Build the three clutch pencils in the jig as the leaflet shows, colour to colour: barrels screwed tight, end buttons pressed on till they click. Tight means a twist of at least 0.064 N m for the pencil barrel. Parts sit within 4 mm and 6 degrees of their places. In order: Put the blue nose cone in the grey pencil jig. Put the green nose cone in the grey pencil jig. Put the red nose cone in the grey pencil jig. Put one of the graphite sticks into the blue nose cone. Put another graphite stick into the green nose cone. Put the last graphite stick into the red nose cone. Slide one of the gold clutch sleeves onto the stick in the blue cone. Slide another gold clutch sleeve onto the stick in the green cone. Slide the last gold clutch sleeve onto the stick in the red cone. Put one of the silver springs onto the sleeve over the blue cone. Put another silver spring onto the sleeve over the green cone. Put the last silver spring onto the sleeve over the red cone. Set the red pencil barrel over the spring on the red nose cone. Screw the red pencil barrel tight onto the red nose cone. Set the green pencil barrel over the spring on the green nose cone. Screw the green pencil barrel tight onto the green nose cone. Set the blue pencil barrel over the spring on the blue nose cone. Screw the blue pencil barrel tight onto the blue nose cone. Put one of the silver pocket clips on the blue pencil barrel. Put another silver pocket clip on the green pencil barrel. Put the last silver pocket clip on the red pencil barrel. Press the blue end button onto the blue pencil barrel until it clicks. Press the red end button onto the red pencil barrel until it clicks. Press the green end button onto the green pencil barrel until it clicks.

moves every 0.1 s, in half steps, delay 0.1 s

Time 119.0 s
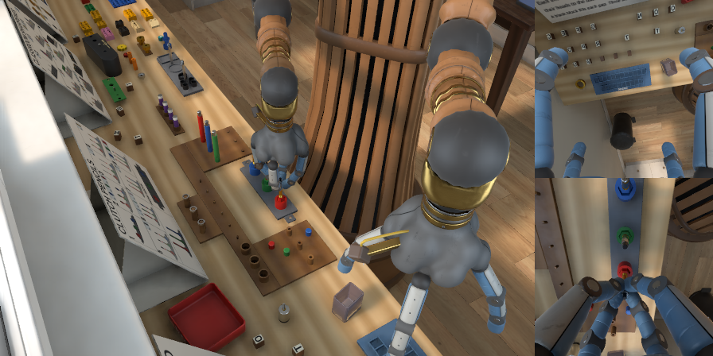C546 R507731472500600501596500473003t500491679i511500679m500513681r489500679e504673575 L555664351500600499411500546195t500610679i610500679m500390679r390500679e585624447

Rt500499500i500499500m501500500r501500500
Ri501500500m500501500r499500500
Rt500499500i502500500m500502500r498500500
Rt500498499i502500499m500502499r498500499
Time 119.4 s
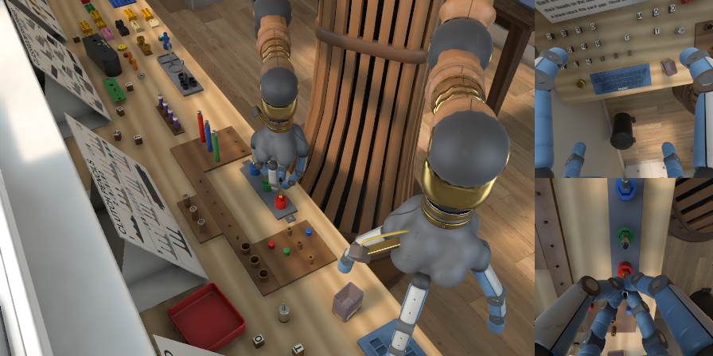C546 R507731472500600501596500473006t500489679i513500679m501515681r487500679e504673575 L555664351500600499411500546195t500610679i610500679m500390679r390500679e585624447

R501496502t500497499i503500499m500502499r497500499
R501478502t500491500i508500500m500508499r492500500
R501462502t500497500i503500500m500501499r497500500
R499456503t500493500i507500501m500505499r493500501
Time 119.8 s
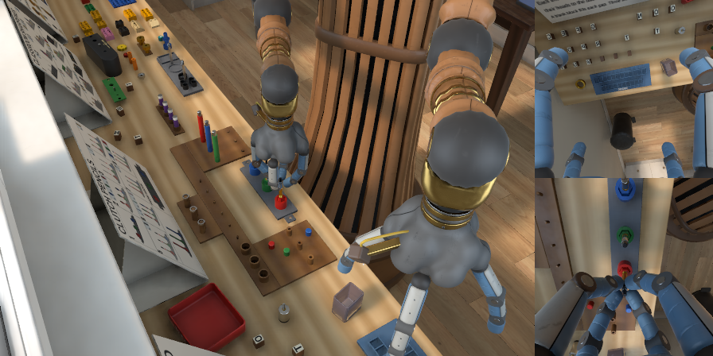C546 R507728472500600501596500473016t500483679i518500678m501519680r483500678e504673574 L555664351500600499411500546195t500610679i610500679m500390679r390500679e585624447

R495456508t500495500m499504499
R481458524m499504499
R466464541
R452472561
